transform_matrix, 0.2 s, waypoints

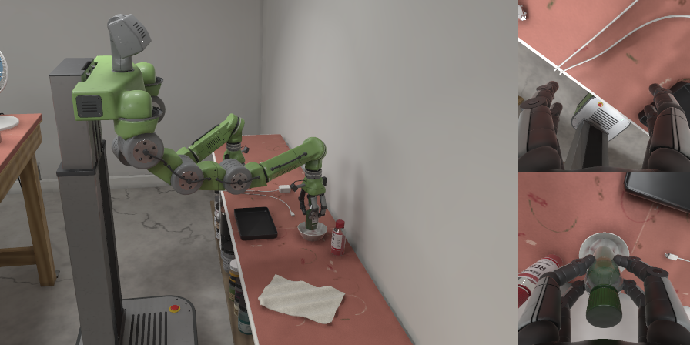R 664 -24 101, 4 1 -100, -28 96 0, 25, tips 20 -19 145, 18 21 145, -18 21 145, -18 -21 145. L 417 326 82, 0 0 -100, 63 -78 0, 126, tips 18 74 147, 18 -74 147, -18 -74 147, -18 74 147. Camera 187 -1565 956, 16 90 -40, 99 -17 2
right matrix: -0.959 -0.280 0.043 0.664 -0.280 0.960 0.009 -0.024 -0.044 -0.003 -0.999 0.101; gripper: 0.025; thumb: 0.020 -0.019 0.145; index: 0.018 0.021 0.145; middle: -0.018 0.021 0.145; ring: -0.018 -0.021 0.145
left matrix: 0.776 0.630 0.003 0.417 0.630 -0.776 0.000 0.326 0.002 0.002 -1.000 0.082; gripper: 0.126; thumb: 0.018 0.074 0.147; index: 0.018 -0.074 0.147; middle: -0.018 -0.074 0.147; ring: -0.018 0.074 0.147

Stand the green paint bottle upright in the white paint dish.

right matrix: -0.959 -0.281 0.046 0.666 -0.280 0.960 0.010 -0.024 -0.047 -0.003 -0.999 0.084; gripper: 0.010; thumb: 0.018 0.010 0.129; index: 0.019 -0.023 0.118; middle: -0.017 -0.021 0.120; ring: -0.017 0.021 0.120
